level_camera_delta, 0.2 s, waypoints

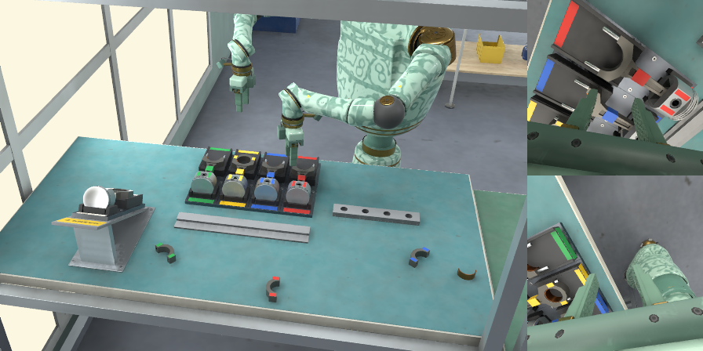R -65 991 1866, 1 100 0, 33 0 94, 50. L 95 1041 1608, 0 100 0, 18 0 -98, 50. Base. Camera 1152, 0 57 82, 100 -1 0

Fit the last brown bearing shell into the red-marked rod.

R500500500 L533491468500475499500 B500500500
